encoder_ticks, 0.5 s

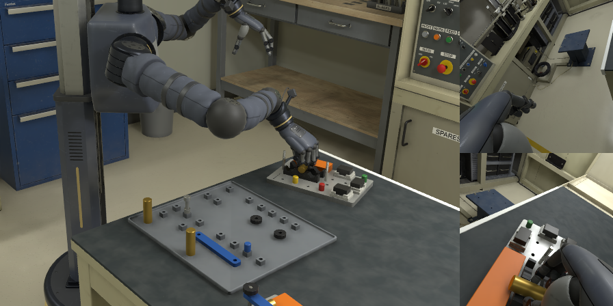R joints 76 43 -94 111 37 -82 116, 560 -163 48, 12 20 -97, 82 -58 -1, 9, tips 15 28 124, 16 61 124, 6 43 72, -9 40 64, -21 40 58. L joints 49 68 -19 135 71 -101 50, 422 293 256, 0 0 -100, -100 0 0, 96, tips 15 12 123, 21 -106 124, 4 -106 125, -12 -107 122, -28 -104 102. Torso joints 560. Base. Camera 275 -1794 802, 4 91 -41, 100 -3 3
2910,2532,984,3311,2465,1117,3362,9,15,28,124,16,61,124,6,43,72,-9,40,64,-21,40,58,2609,2821,1831,3589,2852,896,2612,96,15,12,123,21,-106,124,4,-106,125,-12,-107,122,-28,-104,102,560,0,0,2048

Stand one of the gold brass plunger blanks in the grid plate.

2917,2538,983,3317,2474,1099,3350,0,16,40,121,17,51,122,6,44,68,-10,41,60,-21,41,54,2608,2822,1832,3589,2852,897,2612,96,15,12,123,21,-106,124,4,-106,125,-12,-107,122,-28,-104,102,560,0,0,2048
